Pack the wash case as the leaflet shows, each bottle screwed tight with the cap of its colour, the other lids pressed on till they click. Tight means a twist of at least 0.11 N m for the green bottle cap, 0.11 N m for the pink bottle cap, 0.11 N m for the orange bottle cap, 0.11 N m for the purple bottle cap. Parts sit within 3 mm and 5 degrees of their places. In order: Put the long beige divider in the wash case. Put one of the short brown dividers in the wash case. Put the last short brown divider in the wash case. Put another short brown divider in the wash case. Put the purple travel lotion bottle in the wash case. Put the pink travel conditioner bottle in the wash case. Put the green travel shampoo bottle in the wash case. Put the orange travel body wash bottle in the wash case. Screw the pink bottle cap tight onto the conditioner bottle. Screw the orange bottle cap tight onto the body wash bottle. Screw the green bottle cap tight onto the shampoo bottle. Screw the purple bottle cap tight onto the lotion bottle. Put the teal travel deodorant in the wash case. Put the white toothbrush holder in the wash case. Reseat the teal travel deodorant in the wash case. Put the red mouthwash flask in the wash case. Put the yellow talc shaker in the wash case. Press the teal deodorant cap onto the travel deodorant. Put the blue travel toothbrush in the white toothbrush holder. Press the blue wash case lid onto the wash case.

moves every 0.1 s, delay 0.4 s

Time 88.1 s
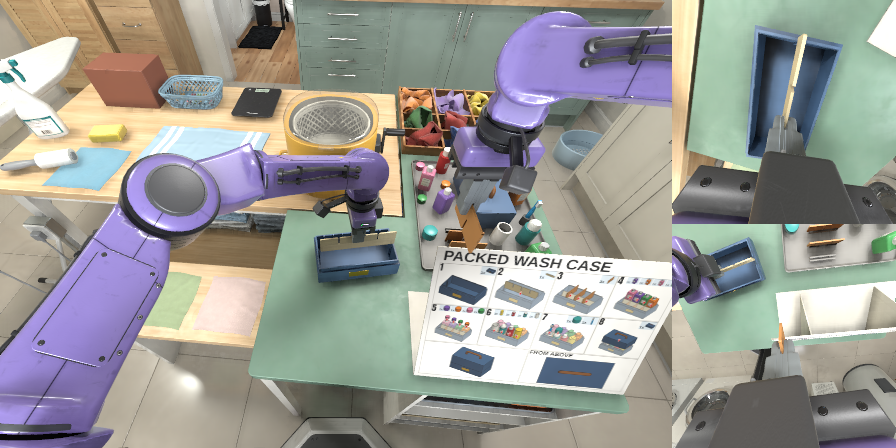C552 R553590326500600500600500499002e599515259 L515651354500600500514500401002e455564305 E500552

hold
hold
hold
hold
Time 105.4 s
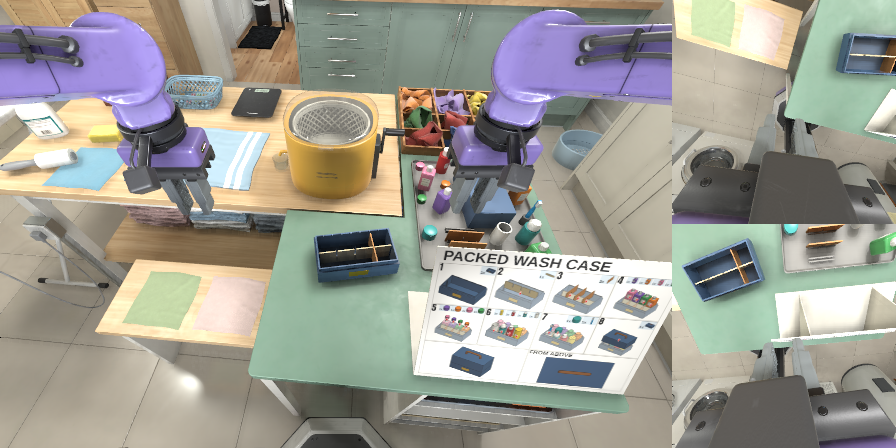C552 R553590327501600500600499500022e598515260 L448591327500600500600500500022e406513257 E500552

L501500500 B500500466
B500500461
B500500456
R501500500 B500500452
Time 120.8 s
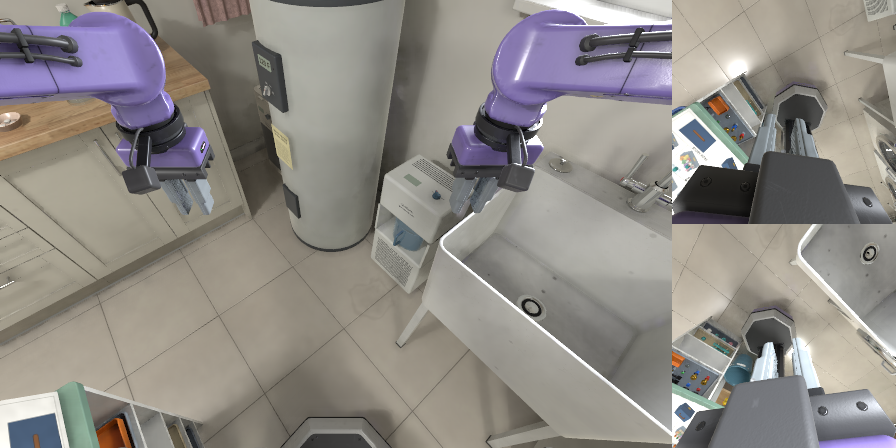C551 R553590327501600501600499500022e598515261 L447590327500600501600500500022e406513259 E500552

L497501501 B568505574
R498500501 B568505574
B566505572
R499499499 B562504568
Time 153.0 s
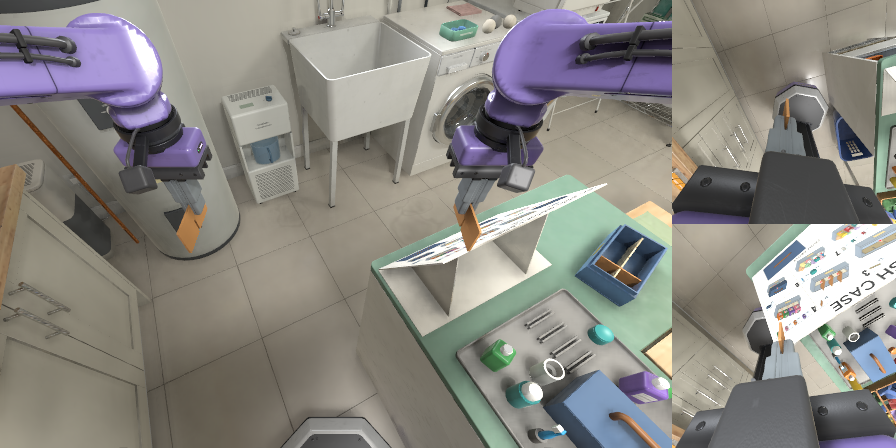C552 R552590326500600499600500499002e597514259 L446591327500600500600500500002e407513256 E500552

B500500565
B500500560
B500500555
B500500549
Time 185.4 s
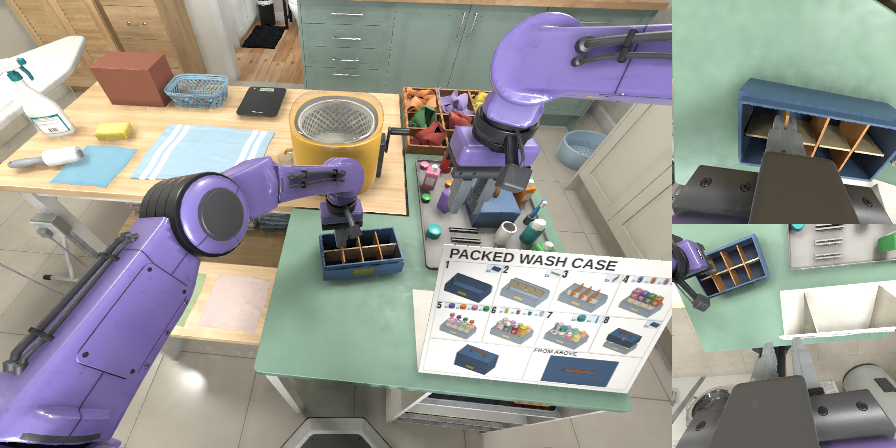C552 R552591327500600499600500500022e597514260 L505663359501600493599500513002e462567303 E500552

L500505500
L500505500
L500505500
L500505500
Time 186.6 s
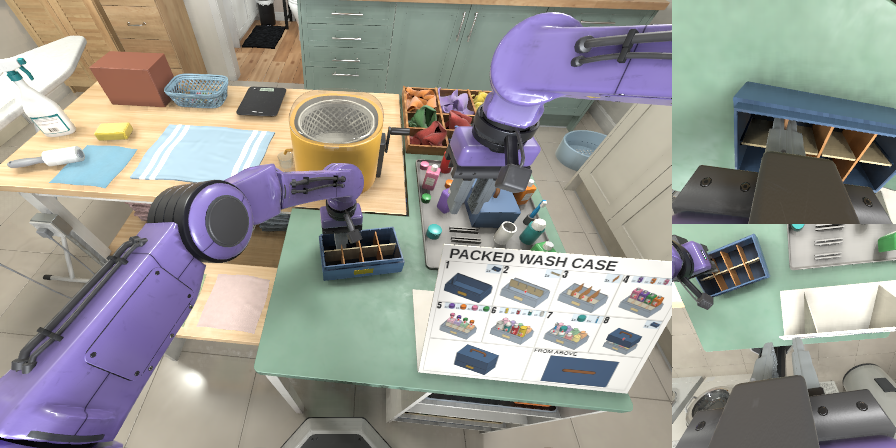C552 R552591327500600499600500500022e597514260 L505667359501600493599500513002e463570303 E500552

hold
hold
hold
hold
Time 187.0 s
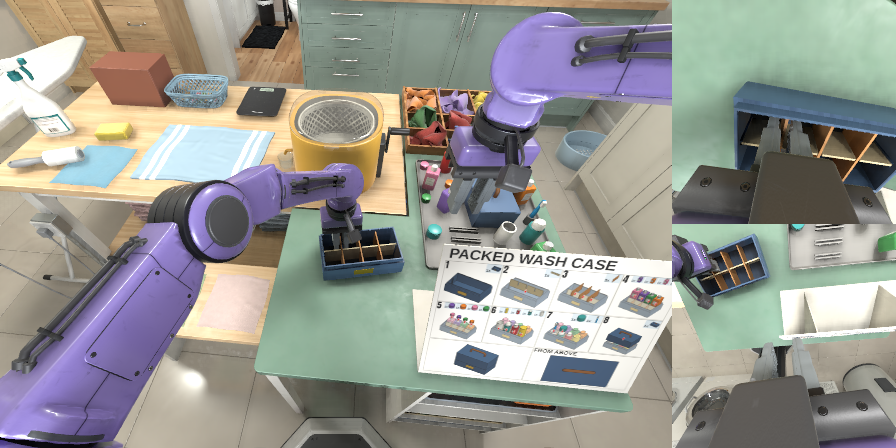C552 R552591327500600499600500500022e597514260 L505667359501600493599500513020e463570303 E500552

L500493499
L501484499
L501472500
L501463500
L498455499
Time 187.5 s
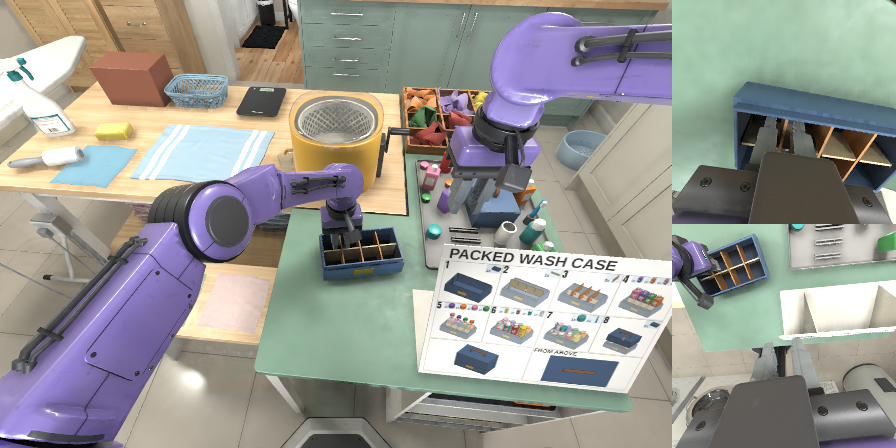C552 R552591327500600499600500500022e597514260 L505667359501600493599500513020e463570303 E500552

L494452496
L484454491500501500500
L475458486500502500500
L468461482500502500500
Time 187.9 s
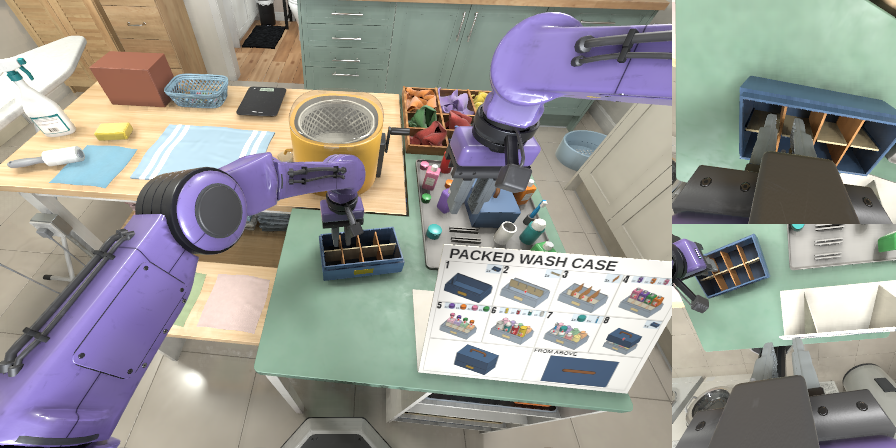C552 R552591327500600499600500500022e597514260 L505659359501600493599500513020e462563303 E500552

L464463480500502500500e466455485
L463465480501502500500e464459483
L463466480501503500500
L463466480
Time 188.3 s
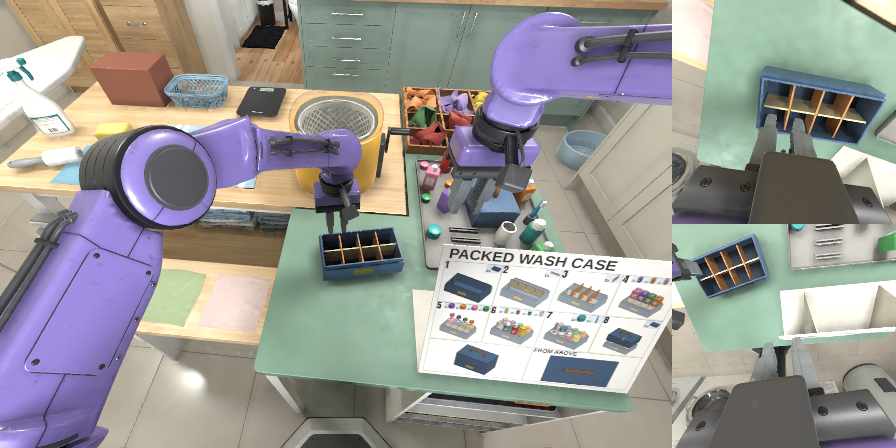C552 R552591327500600499600500500022e597514260 L501643357501600494599500512020e457548300 E500552

L463466481500503500500
L463466480500502501500
L462466480500502501500
L462466480501502501500
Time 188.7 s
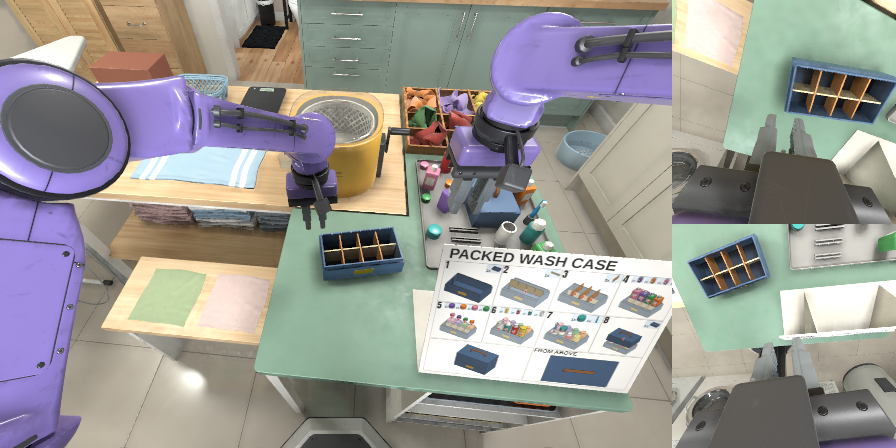C552 R552591327500600499600500500022e597514260 L489631350501600496600499509020e445533295 E500552

L461466480501503500500
L462466480
L462466479500502500500e466485466
L462466480500502501500e467488465
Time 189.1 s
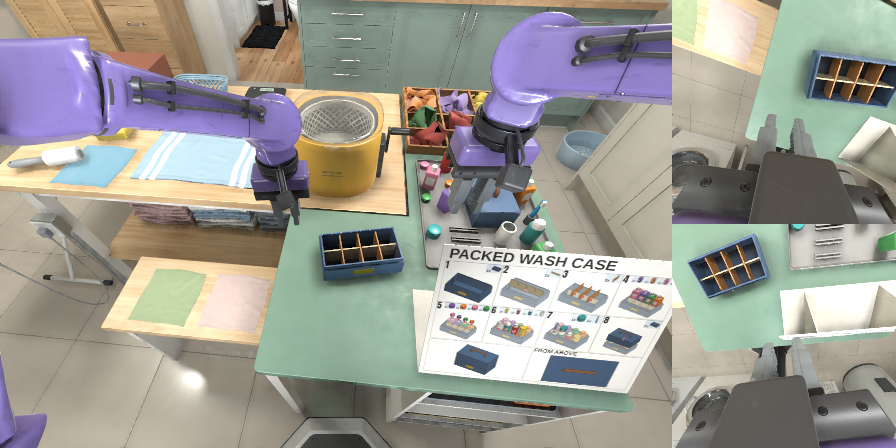C552 R552591327500600499600500500022e597514260 L476619343501600497600499507020e434522286 E500552

L462466481500503501500
L464468482
L468471483500502501500
L474477486
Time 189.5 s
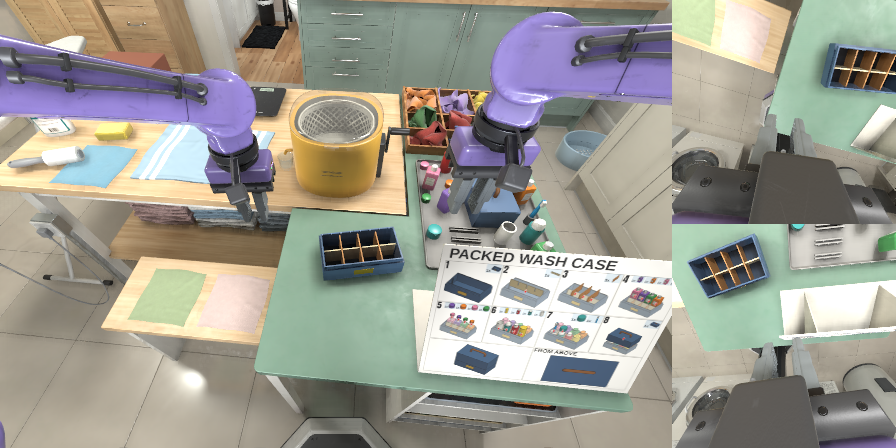C552 R552591327500600499600500500022e597514260 L464607337501600499600499504020e423515274 E500552

L481482489501501501500
L489489494
L495495497
L498499499499500500500
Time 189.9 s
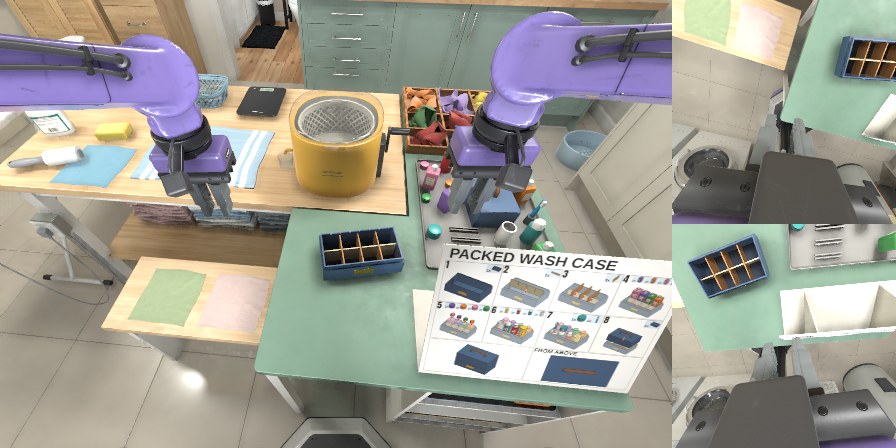C552 R552591327500600499600500500022e597514260 L451596330501600499600499501020e413512262 E500552

hold
hold
hold
B500500499
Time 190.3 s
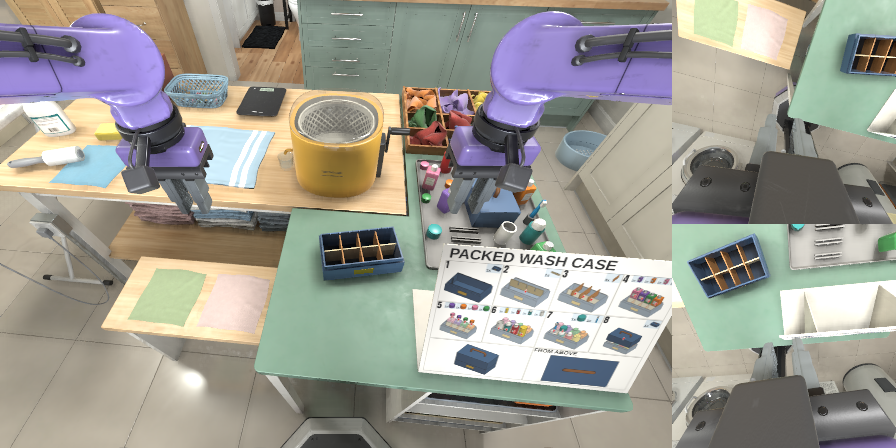C552 R552591327500600499600500500022e597514260 L447591328500600501600500500020e409511256 E500552

B500500496
B500500491
B500500485
B500500480
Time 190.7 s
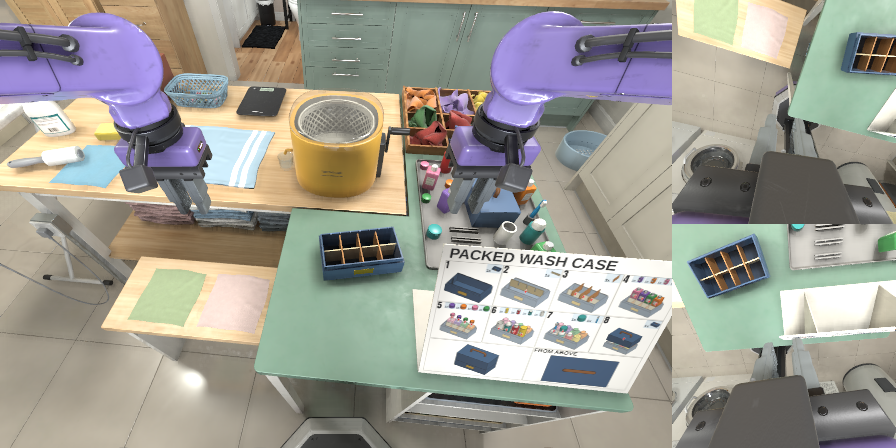C552 R552591327500600499600500500022e597514260 L446591327501600500600499500020e409511256 E500552

B500500476
L501500500 B500500471
B500500466
R501500499 B500500462
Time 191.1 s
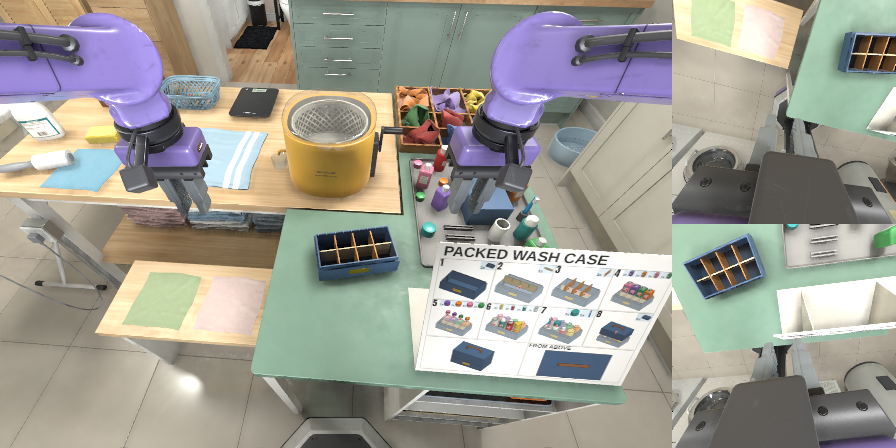C552 R552591327500600499600500500022e597514260 L446591327501600500600499500020e409511256 E500552

B500500458
B500500453
L501500500 B500500449
B500500445
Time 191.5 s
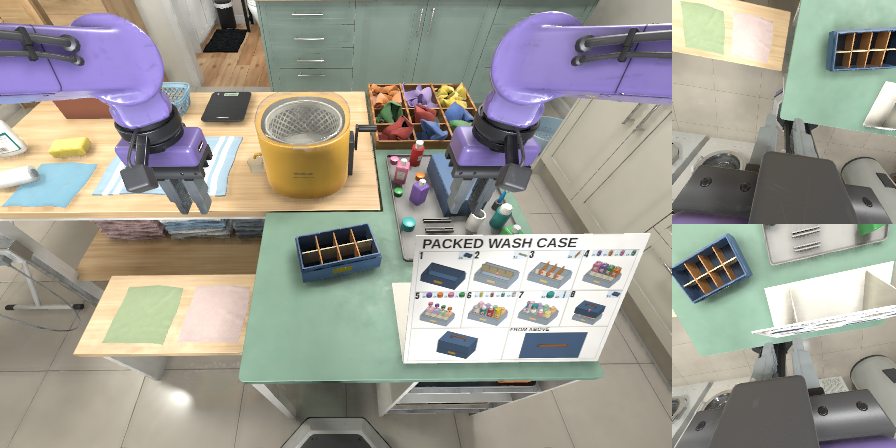C552 R552591327500600499600500500022e596514261 L446591327501600500600499500020e409511255 E500552

B500500442
B500500438
R501500500 L501499500500501500500 B500500434
B500500431
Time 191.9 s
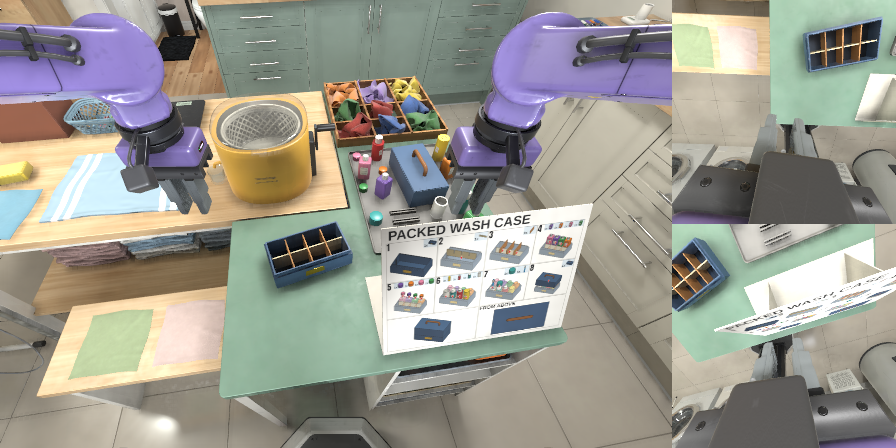C552 R552591327500600499600500500022e596514261 L447591327500600500600500500020e409511255 E500552

B500500428
L500500500 B500500425
L500500500 B500500422
B500500420
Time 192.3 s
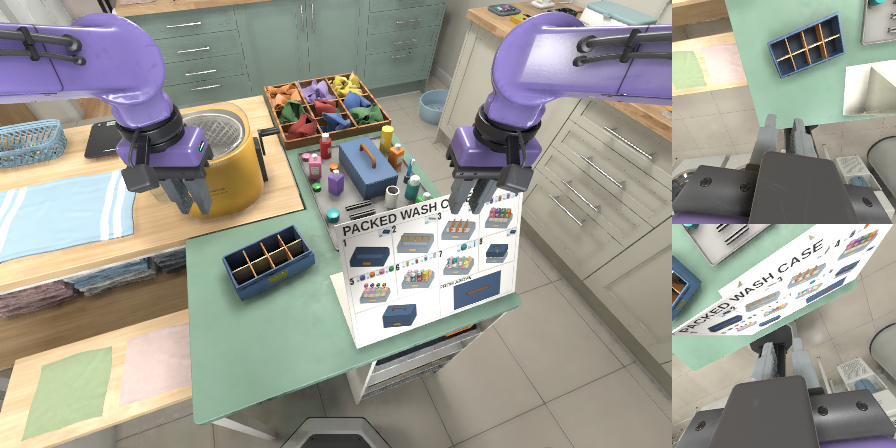C552 R552591327500600499600500500022e596514262 L447591328501600500600499500020e409511254 E500552

B500500418
B500500417
B500500415
B500500413
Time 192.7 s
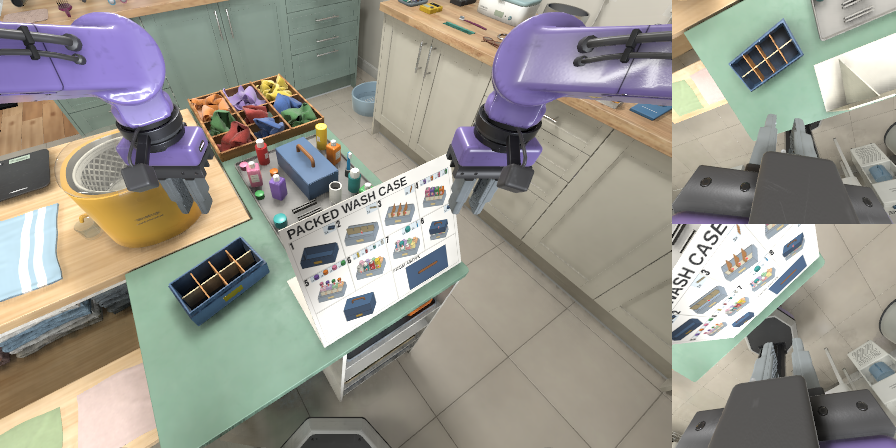C552 R553591327500600499600500500022e596514262 L447591328501600500600499499020e408511254 E500552

B500500412
B500500411
B500500411
B500500411
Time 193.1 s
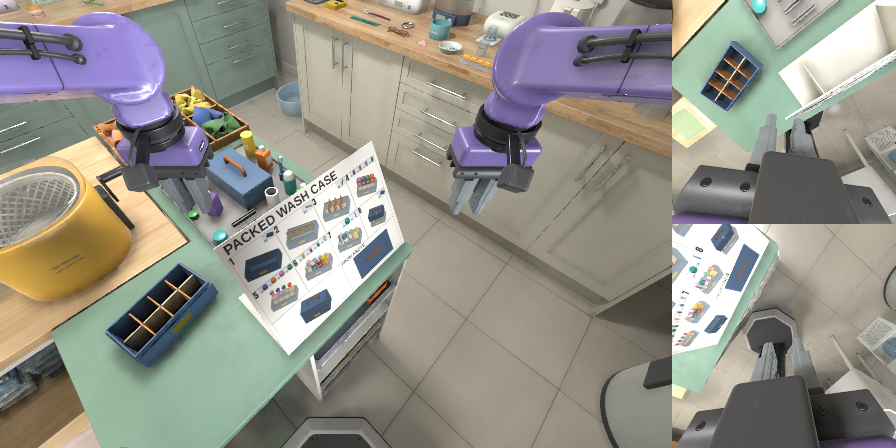C552 R553591327500600499600500500022e596514262 L447591328501600500600499499020e408511254 E500552

B500500411
B500500411
B500500411
B500500412
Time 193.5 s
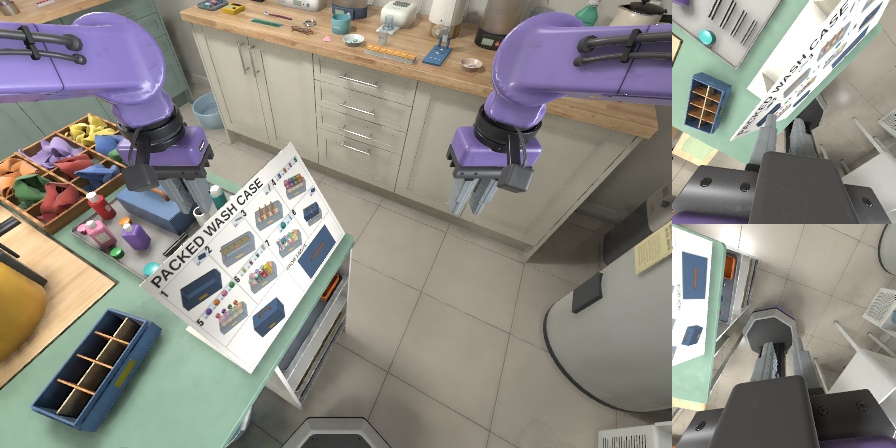C552 R553591327500600499600500500022e596514262 L447591328500600500600500499020e408511254 E500552

B500500413
B500500415
B500500417
B500500419
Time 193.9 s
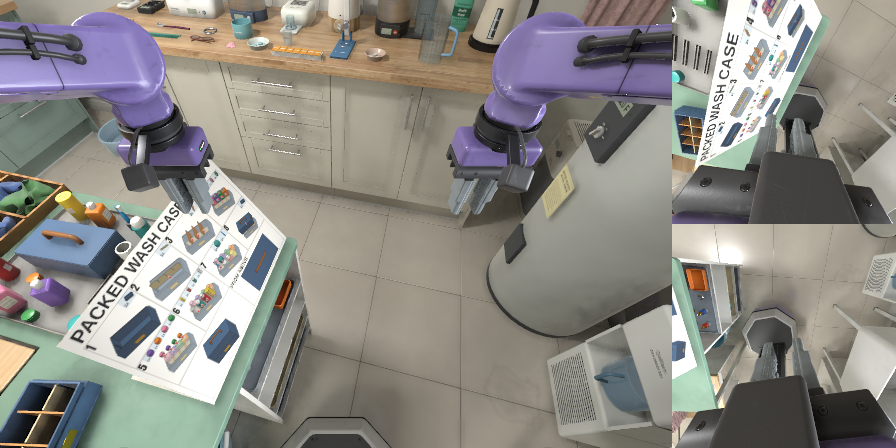C552 R553591327500600499600500500022e596514262 L447591328500600500600500499020e408511254 E500552

B500500421
B500500424
B500500426
B500500429
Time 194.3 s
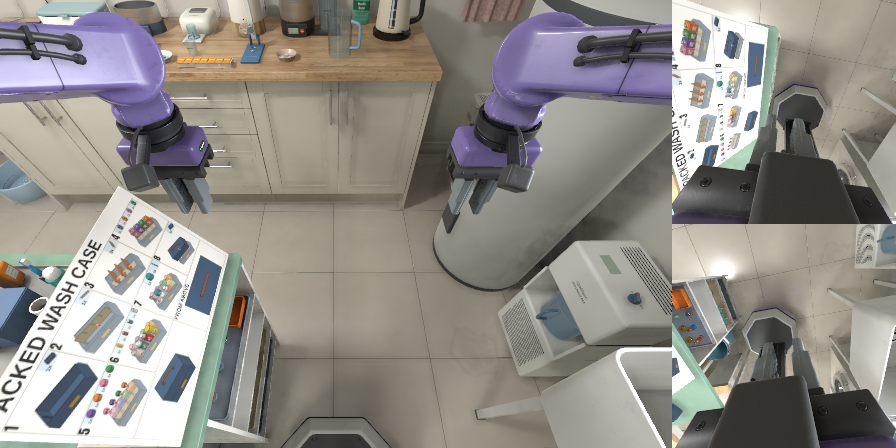C552 R552591327500600499600500500022e596514262 L447591328500600500600500499020e408511254 E500552

B500500432
B500500436
B500500440
B500500443
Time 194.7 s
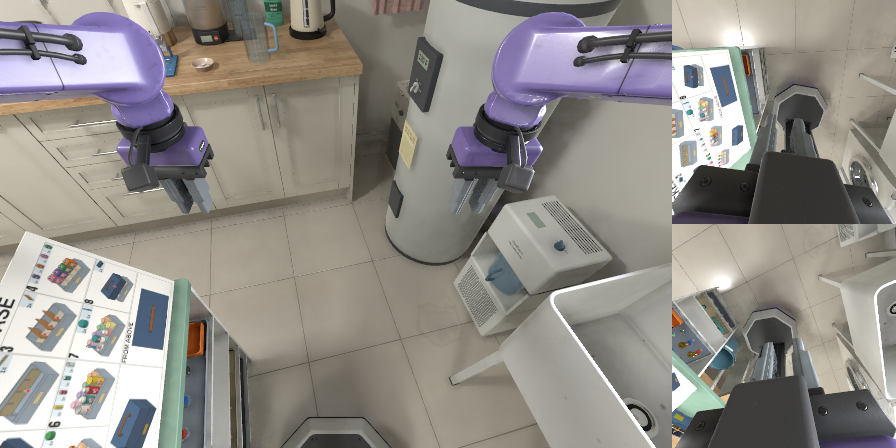C552 R552591327500600499600500500022e596514262 L447591328500600500600500499020e408511254 E500552

B500500447
B500500451
L499500499 B500500456
B500500460
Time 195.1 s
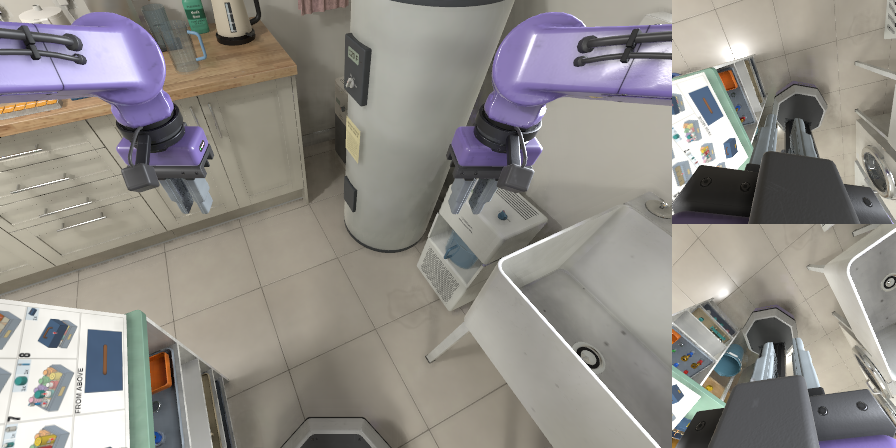C552 R552591327500600499600500500022e596514261 L447591328500600500600500499020e409511255 E500552

R499499500 B500500464
B500500468
R499500500 B500500473
B500500478
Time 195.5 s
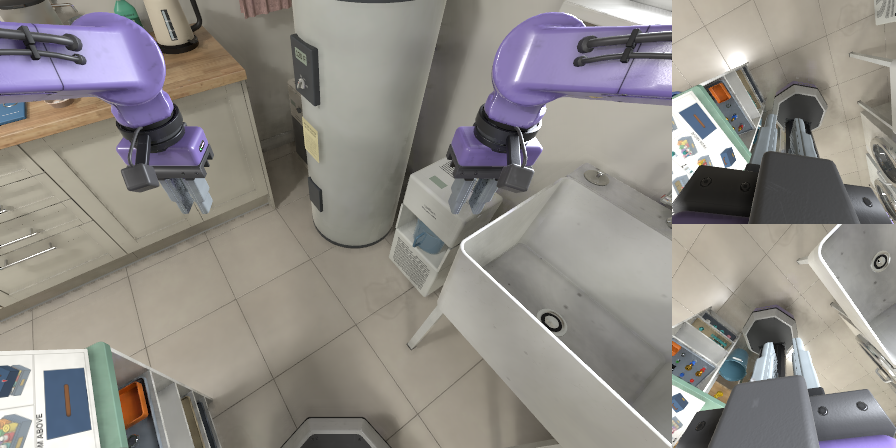C552 R552591327500600499600500500022e596514261 L447591328500600500600500499020e409511255 E500552

B500500483
R499500500 L499500500500499500500 B500500488
B500500493
B501500499
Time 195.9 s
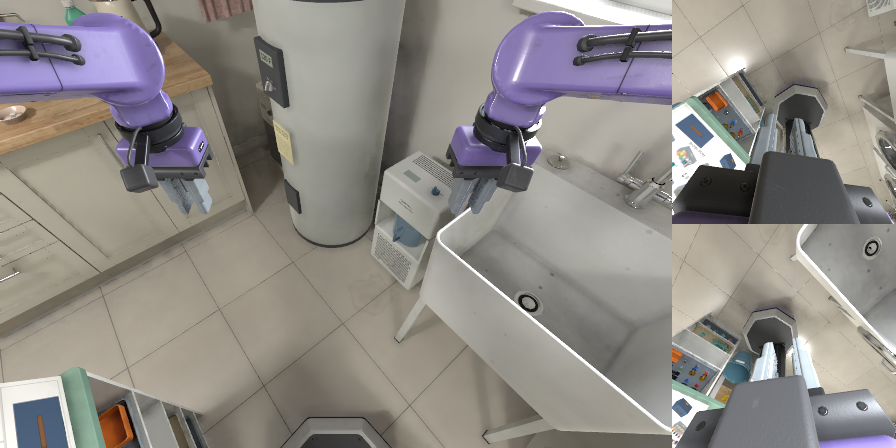C552 R552591327500600499600500500022e596514260 L447591327500600500600500499020e409511256 E500552

B507500508
L499500500 B518500520
R499501503 B530501533
R498502506 B540501544
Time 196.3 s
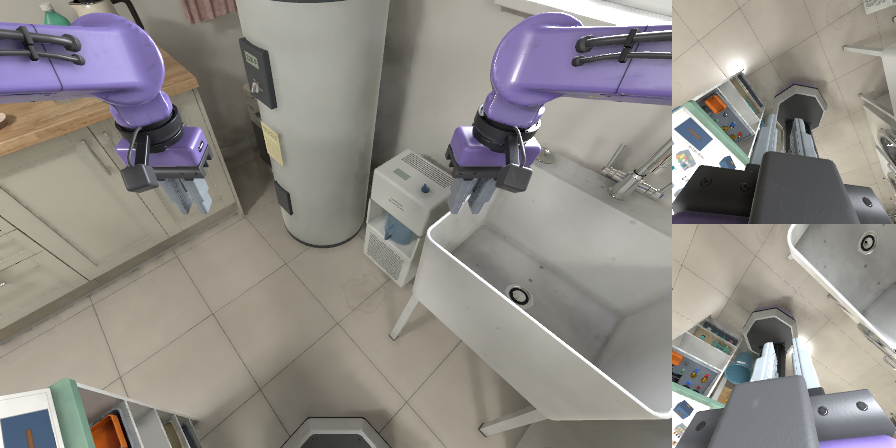C552 R552591327500600499600500500022e597514260 L446591328500600500600500500020e409511256 E500552

L498503505 B549502553
B557503561
R498500501 L498500500 B562504568
B566504571
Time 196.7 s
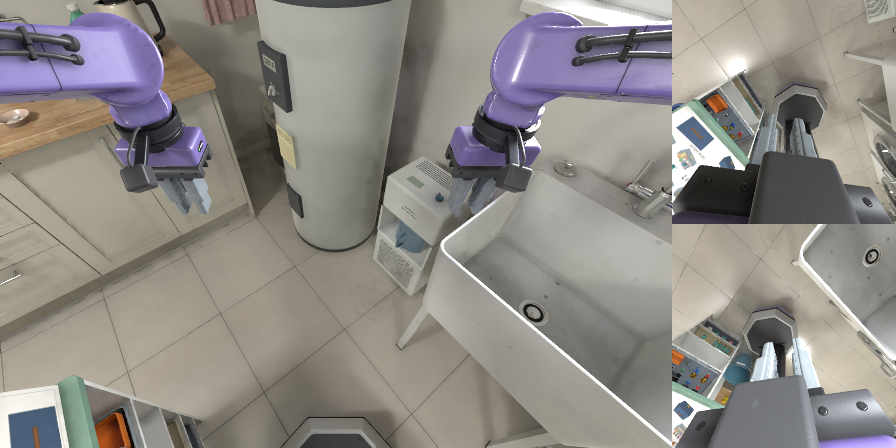C551 R552590328500600500600500500022e597514257 L446591328500600500600500500020e410511257 E500552

B568505572
B568505572
B566504569
B561504564
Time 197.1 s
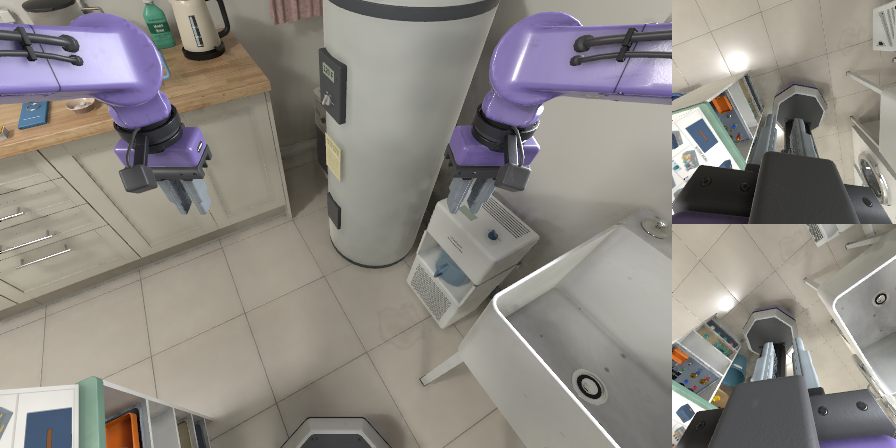C552 R552591327500600499600500500022e597514254 L446591327500600500600500500020e410511255 E500552

B555503559
B547503550
B538502539
B527501528
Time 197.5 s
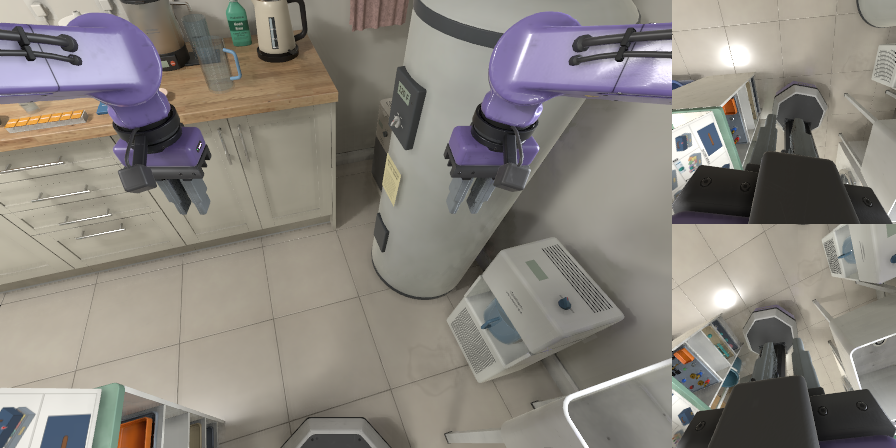C552 R552591327500600499600500500022e597514254 L446591327500600499600500500020e410511254 E500552

B516501515
R503498495 L503498497 B507501506
B509501501
B519501500
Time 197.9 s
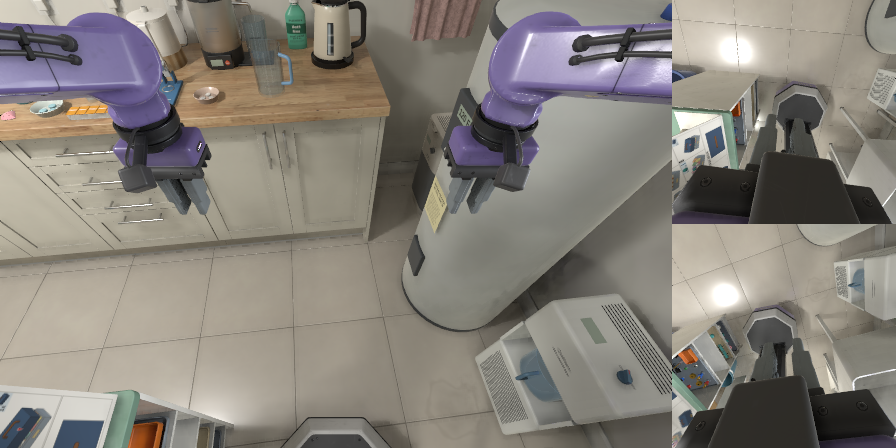C552 R552591327500600499600500500022e597514257 L446592327501600499600499500020e410511255 E500552

B531501500
B542500498
B552500497
B559500498
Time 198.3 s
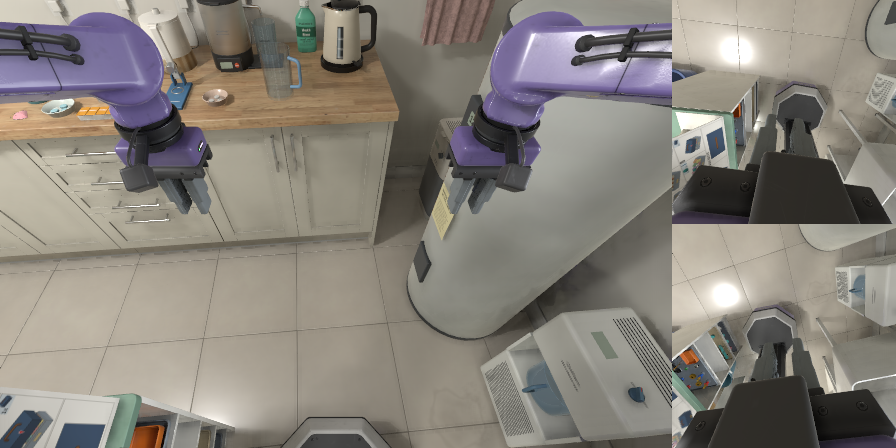C551 R552590327500600500600500500022e597514260 L446591328500600500600500500020e409511257 E500552

B564500500
B567500500
B567500500
R499501502 B566500499
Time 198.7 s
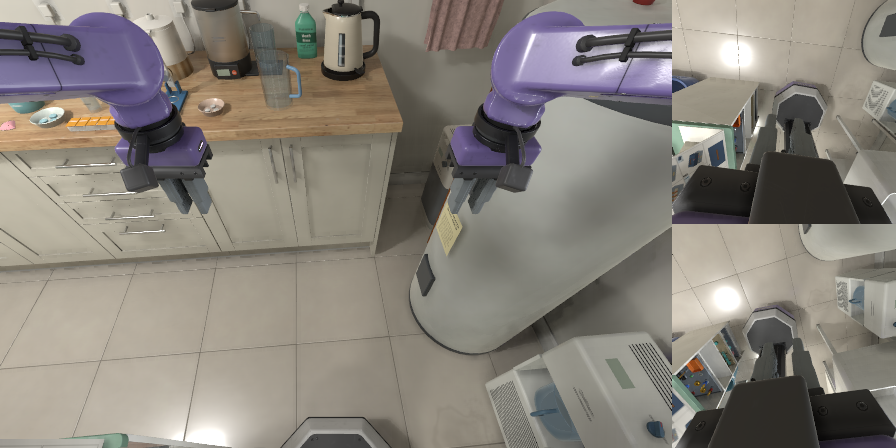C552 R552591327500600499600500500022e597514256 L446591327501600500600499500020e410511253 E500552

B562500499
B556500500
B548500500
B538500500
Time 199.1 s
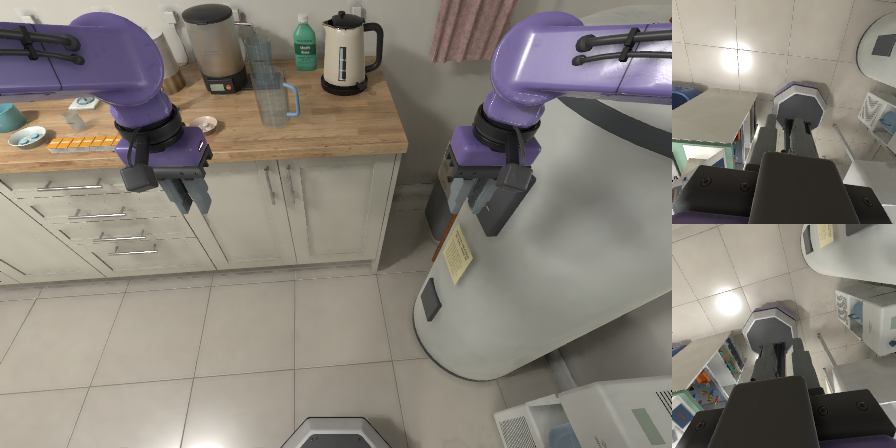C552 R552591327500600499600500500022e597514256 L446591327500600500600500500020e410511253 E500552

B527500500
B515500500
B506500501
B503500506
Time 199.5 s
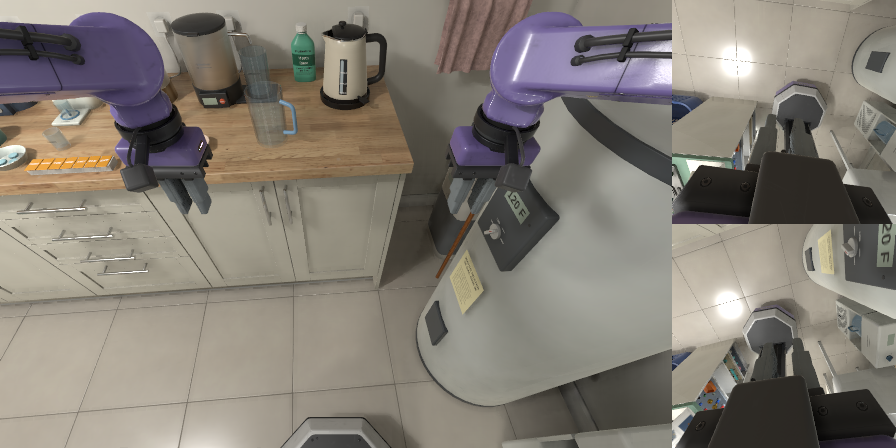C552 R552591327500600499600500500022e597514257 L446591327500600499600500500020e409511253 E500552

B506500514
B510500521
L498502503 B514500526
B518501531
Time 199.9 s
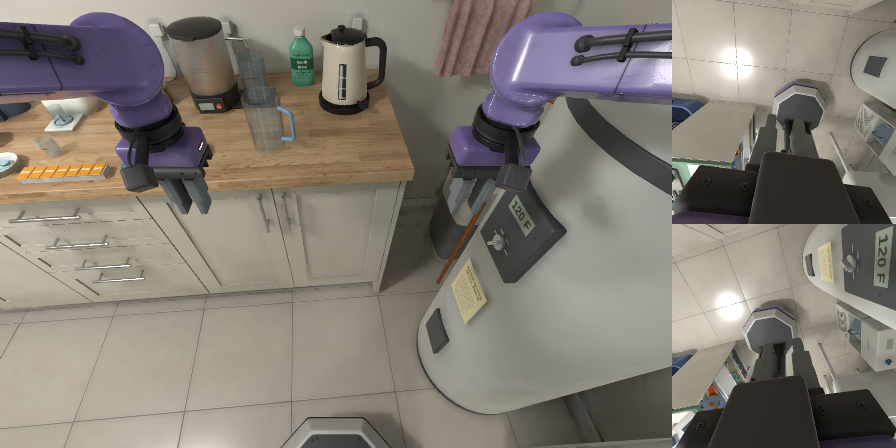C552 R552591327500600499600500500022e597514259 L446591327500600499600500500020e410511256 E500552

B521501537
R499499500 B524501542
L499500499 B528501547
B531501553
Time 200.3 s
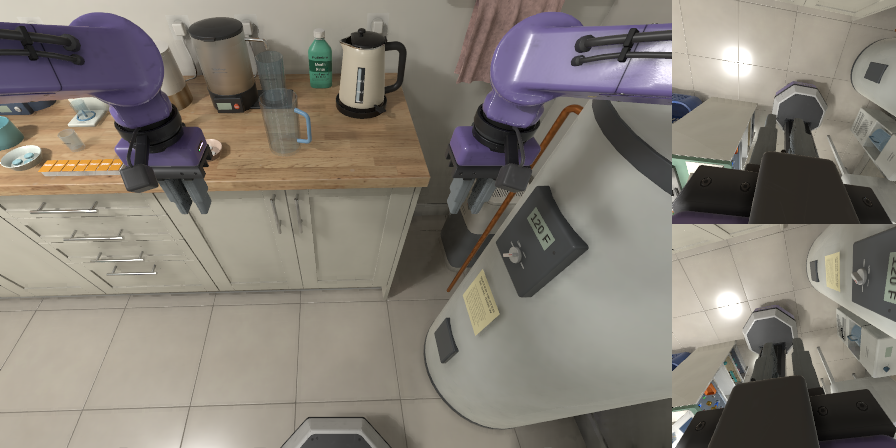C552 R552591327500600500600500500022e597514258 L446591327500600500600500500020e410511257 E500552

R499501502 B534502559
B536502564
L498500500 B539502568
B541503571
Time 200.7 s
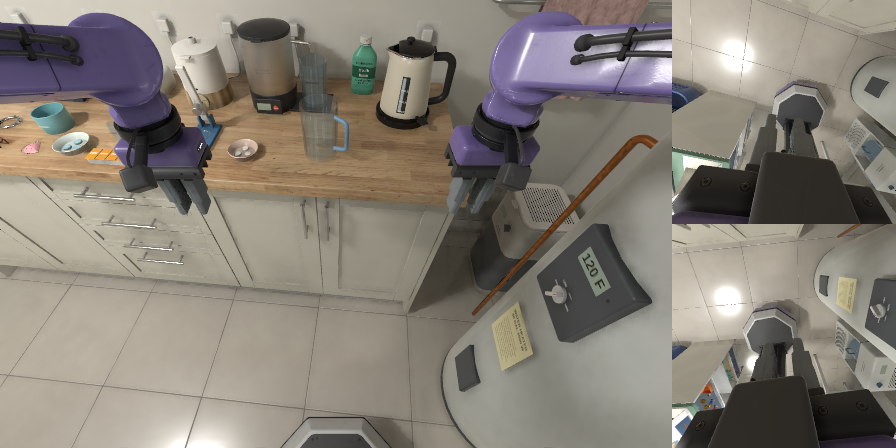C552 R552590328500600500600500500022e597514257 L446591327500600500600500500020e410511257 E500552

B543503576
R498500501 B545503578
B546504581
B547504584
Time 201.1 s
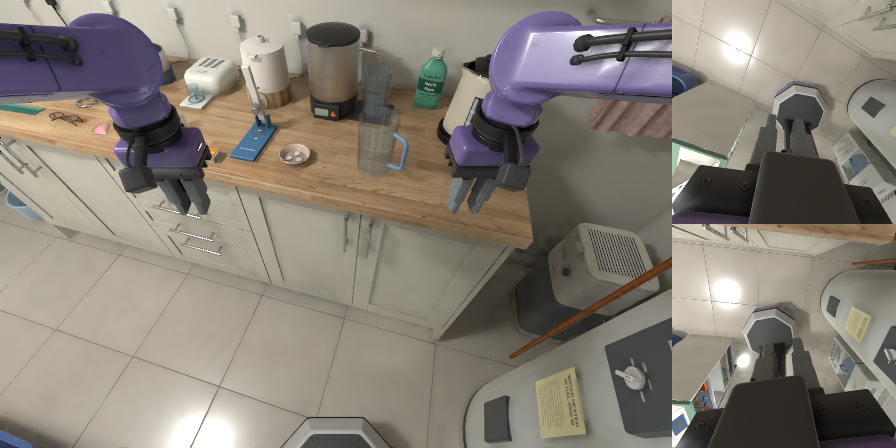C552 R552591327500600499600500500022e597514255 L446591327500600500600500500020e410511257 E500552

B548504584
B549504584
B549504586
L499500500 B549504586
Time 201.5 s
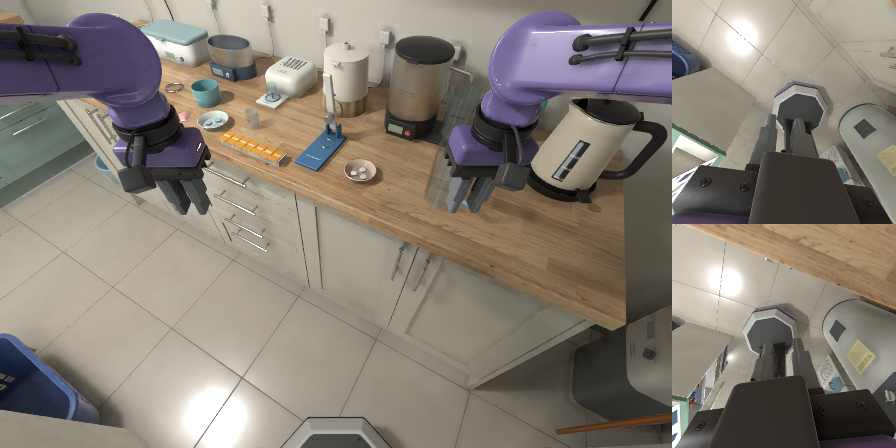C552 R551591327500600499600500500022e597514254 L446591327500600500600500500020e410511256 E500552

B549504586
B549505585
B548504584
B547504580
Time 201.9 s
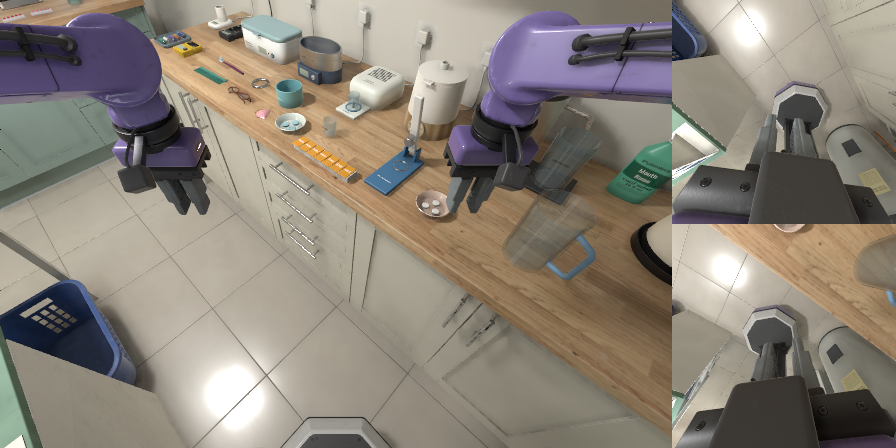C552 R551591327500600499600500500022e597514254 L446591327500600500600500500020e410511256 E500552

B545504578
B544504577
B542504572
B539504568
